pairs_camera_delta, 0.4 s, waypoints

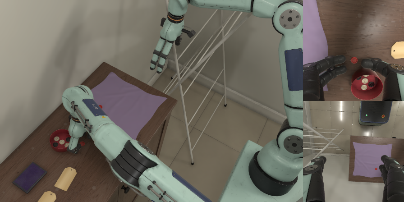R 64 -190 1313, -12 61 79, -50 65 -57, 152, tips 0 -92 177, 15 90 178, -15 90 178. L -277 163 1314, -11 61 79, -39 70 -60, 37, tips 0 30 158, 15 -29 160, -15 -29 161. Camera 1182, 11 -61 -79

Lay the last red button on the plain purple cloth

R: position x=+0 y=+0 z=+0 | L: position x=-3 y=+10 z=+14 rotation rx=+0.1 ry=-0.1 rz=+0.1 thumb thumb_x=+0 thumb_y=+0 thumb_z=+0 index index_x=+0 index_y=+0 index_z=+0 middle middle_x=+0 middle_y=+0 middle_z=+0
